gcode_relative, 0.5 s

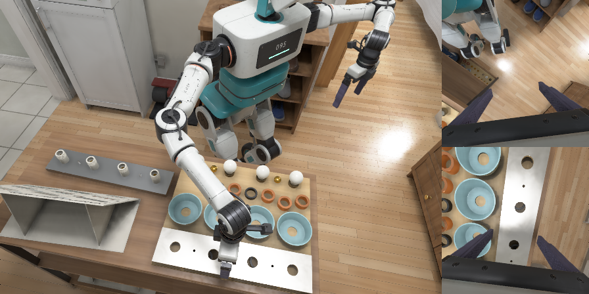R 535 -504 77, 0 0 -100, 69 -72 0, 122. L 344 250 163, 0 0 -100, 0 100 0, 128. Base. Camera 714 -695 935, -47 38 -79, 59 81 3

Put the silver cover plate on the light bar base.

T1 G91 G1 X0.1 Y-2.0 Z-25.1 A0.0 B0.0 C0.0 S123.8
